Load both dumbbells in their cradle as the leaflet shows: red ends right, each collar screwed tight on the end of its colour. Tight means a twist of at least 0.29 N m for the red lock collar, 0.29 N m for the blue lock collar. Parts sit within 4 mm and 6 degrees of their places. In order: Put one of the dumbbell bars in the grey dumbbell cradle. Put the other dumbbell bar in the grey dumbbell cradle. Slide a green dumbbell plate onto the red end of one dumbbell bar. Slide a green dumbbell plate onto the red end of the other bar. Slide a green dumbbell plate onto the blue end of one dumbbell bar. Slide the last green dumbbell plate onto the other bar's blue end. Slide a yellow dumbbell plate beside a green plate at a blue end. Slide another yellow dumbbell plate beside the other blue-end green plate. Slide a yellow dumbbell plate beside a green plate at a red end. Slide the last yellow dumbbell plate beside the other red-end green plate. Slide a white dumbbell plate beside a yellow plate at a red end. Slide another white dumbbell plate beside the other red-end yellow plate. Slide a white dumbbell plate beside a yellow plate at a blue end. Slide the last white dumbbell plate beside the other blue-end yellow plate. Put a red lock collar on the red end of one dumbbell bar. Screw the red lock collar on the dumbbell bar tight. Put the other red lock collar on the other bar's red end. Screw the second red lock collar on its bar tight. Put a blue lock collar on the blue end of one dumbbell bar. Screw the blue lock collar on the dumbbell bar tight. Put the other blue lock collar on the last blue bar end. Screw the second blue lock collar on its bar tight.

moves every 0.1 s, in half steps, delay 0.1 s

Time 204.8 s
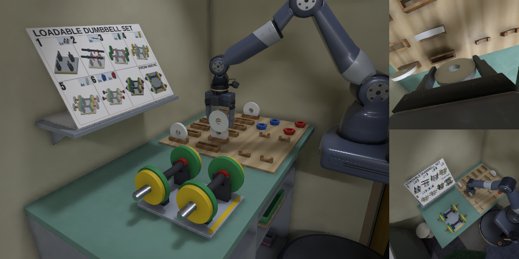C522 R525597504500600500582500443089e586490489

R465524438
R468524443
R468526445
R470524447
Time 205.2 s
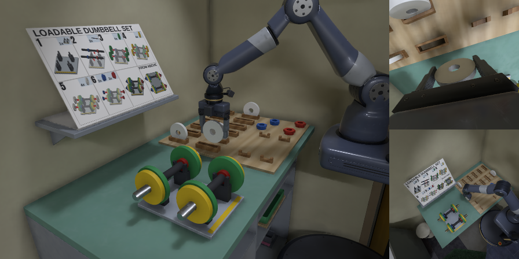C522 R518603489500600500582500443089e580495483

R469524449
R471522453
R472518459
R475514466
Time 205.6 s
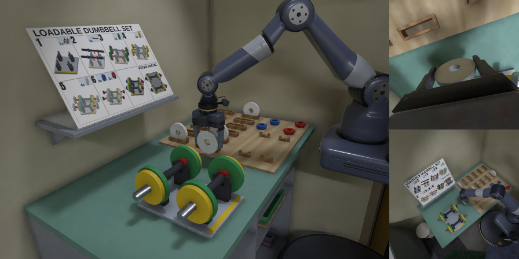C522 R512608478500600500582500443089e575500478

R478512468
R480510473
R481506477
R485504482
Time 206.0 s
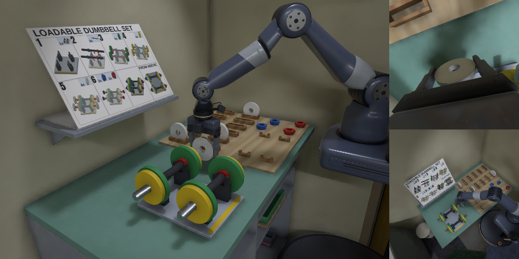C522 R508611471500600500582500443089e572504474

R486502486
R489500490
R491500493
hold
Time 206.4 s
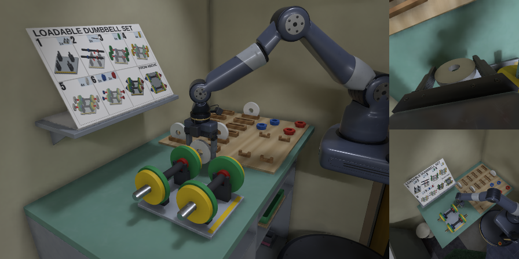C522 R506612468500600500582500443089e570506472

R494500497
hold
hold
hold
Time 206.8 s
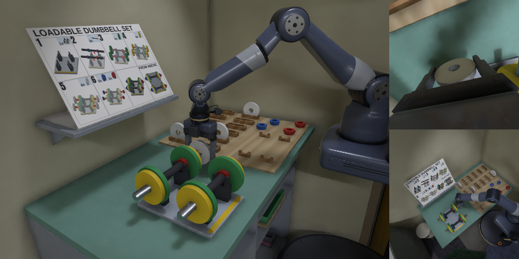C522 R505612467500600500582500443089e570506472

R494500501
hold
R492500499
R493498495
R491500493502500498500
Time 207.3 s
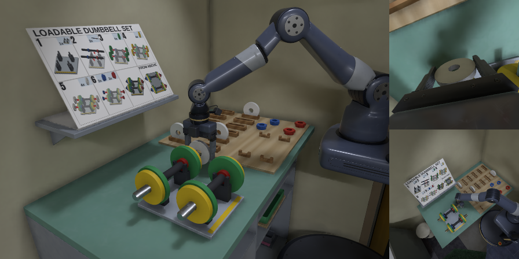C522 R505612467500600500582500443089e570507472

R489500492
R489500492500500500500
R491498493
R491500493
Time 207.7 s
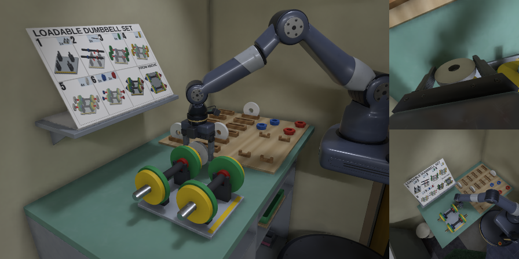C522 R503612465500600501582500443089e569508471

R489500492
R489500492
R491498491
R491498491
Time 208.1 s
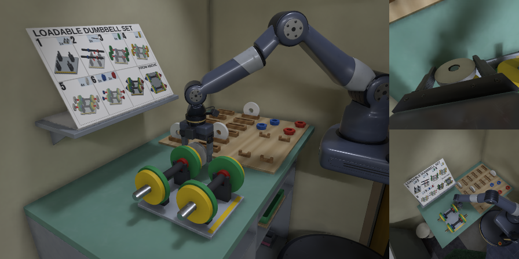C522 R502612463500600501582500443089e568509470

R491498493
R489500494
R489500492
R491500493
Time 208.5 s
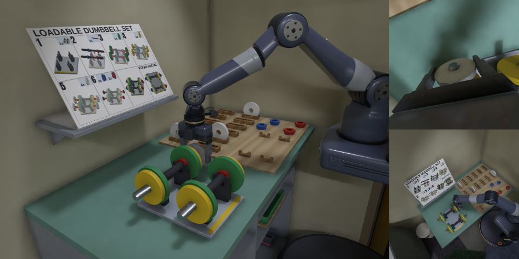C522 R501612461500600501582500443089e568510469

R491498493
R489498492
R489500490
R489500490
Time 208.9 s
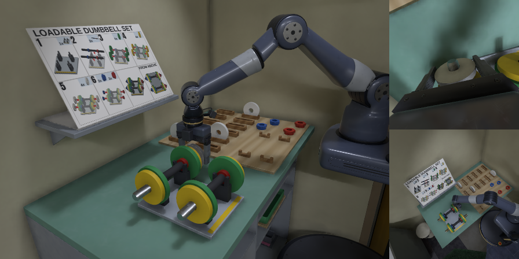C522 R499612459500600501582500443089e567511468

R491500493
R491498493
R489498492
R489500492
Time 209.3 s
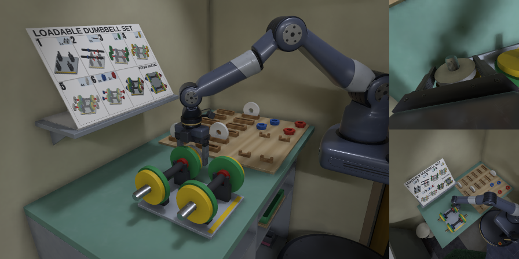C522 R498612457500600501582500443089e566512467

R489500492
R491500493
R491500493
R491498493
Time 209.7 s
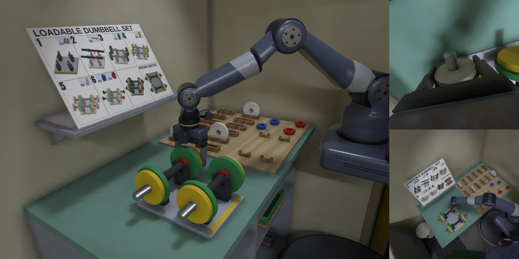C522 R497612455500600501582500443089e566514466

R491498493
R489498492
R496498501
hold
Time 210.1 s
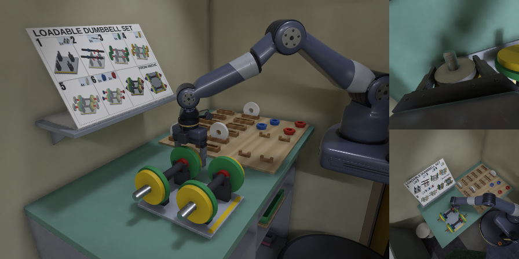C522 R496612455501600501582500443089e565515465

hold
hold
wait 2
R496502501500500500514
R496502501500500500513
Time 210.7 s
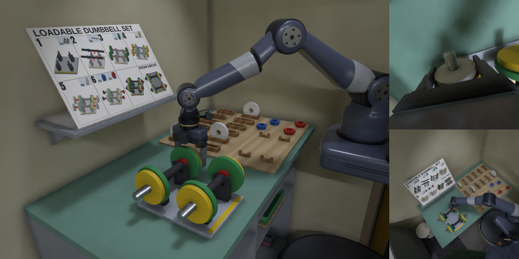C522 R497612455500600501582500443089e566514465

hold
hold
hold
hold
hold
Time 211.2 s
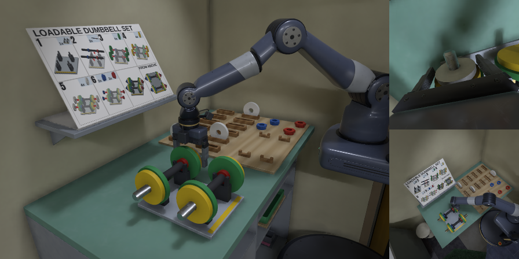C522 R496611455500600501582500443102e566514466

hold
R496504501
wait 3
R497502504
R499502506
R502500510
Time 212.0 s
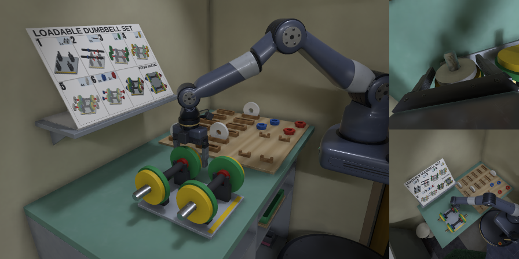C522 R497612455500600501582500443102e566514466

R506500515
R511496522
R516490531
R522480540
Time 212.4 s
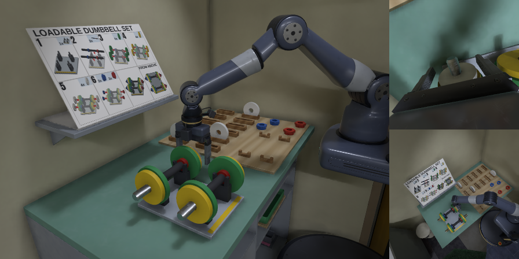C522 R499610459500600501582500443102e567511467

R527474547
R530468553
R536464560
R539464564
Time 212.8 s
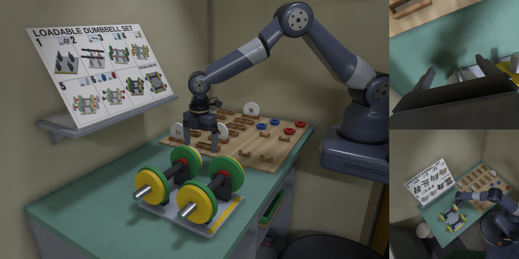C522 R505605468500600501582501443102e572503472

R542468569
R544474571
R543482575
R546488582
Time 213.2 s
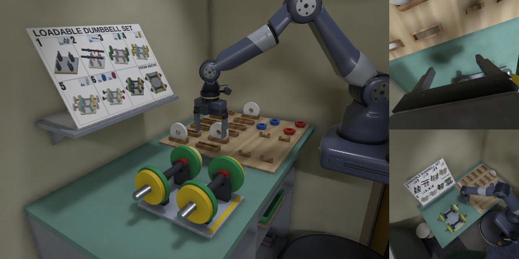C522 R516597484500600501582501443102e580494480

R546494584
R548498588
R547500590
R547502590
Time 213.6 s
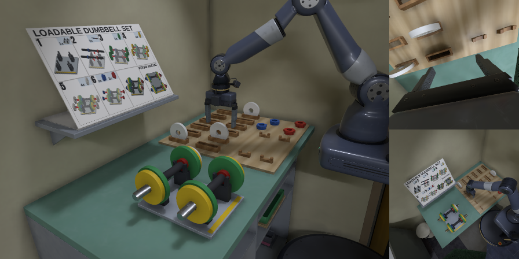C522 R526595500500600500582501443102e587488488

R547502590500498500500
R547502590
R545500590
R545500590
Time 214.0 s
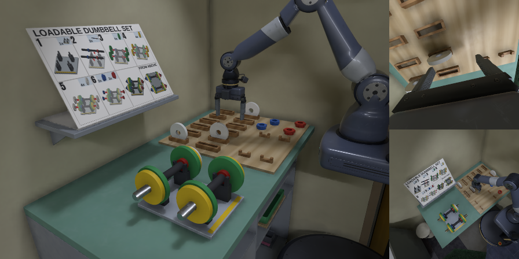C522 R537595520499600500583501444102e593486497

R547502590
R547502590
R546500588
R545500590
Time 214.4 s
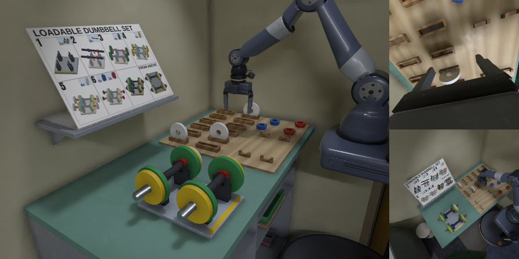C522 R549595542499600500583501444102e599485506

R543500589
R539502589
R536502586
R534504586
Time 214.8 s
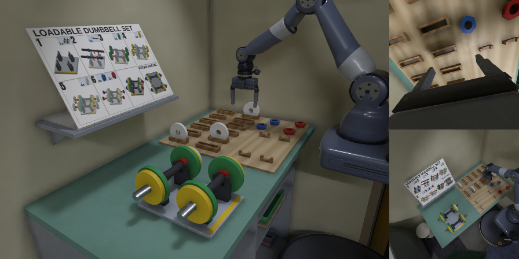C522 R559594561499600500583501444102e603487515

R530504583
R530504583500500500500
R528502581
R528504581
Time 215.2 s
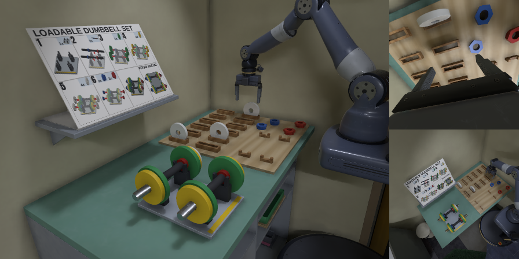C522 R567595579499600500583500444102e606492524

R528506581
R525508577
R522512566
R518520553
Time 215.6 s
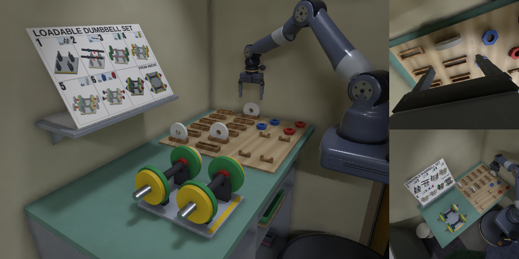C522 R573596595499600500583500444102e608498534

R512526542
R506534527
R502536516
R501534510
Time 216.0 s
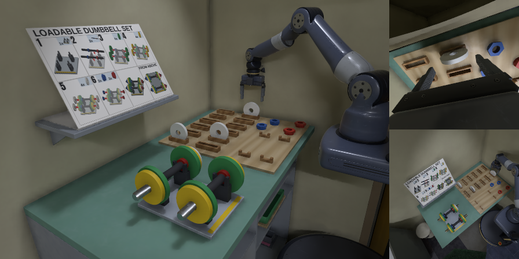C522 R577601603499600500583500444102e609505540

R499528506
R497520504
R495514503
hold
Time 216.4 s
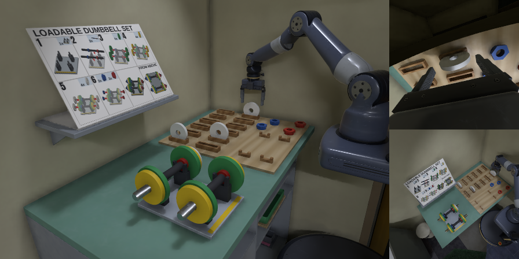C522 R577606603499600500583500444102e609508542

hold
hold
R498504502
R497508504
R497514504
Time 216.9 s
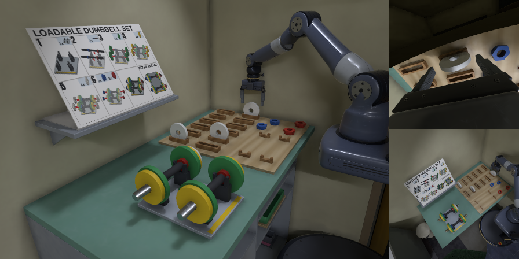C522 R577607604499600500583501444102e609508542

R497518504
R498522502
R498526502500500498500
R495526503
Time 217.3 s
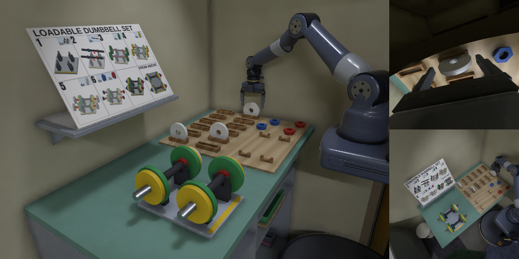C522 R577611604500600500583500444102e608510543

R495526503
R498526502
R498526502
R496524501
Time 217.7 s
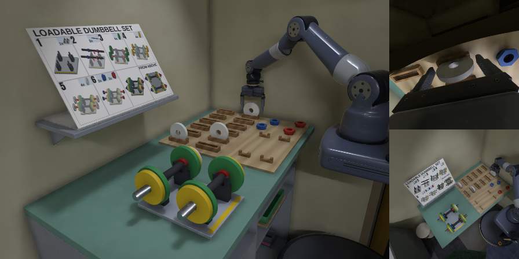C522 R577616604500600500583500444102e607512544

R496520501
R496514501
R496510501
hold
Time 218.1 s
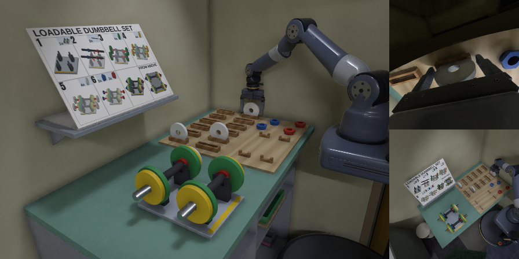C522 R577619604500600500583500444102e607514545

hold
R497502504500500500460
R497502504500500500460
R496502501500500500460
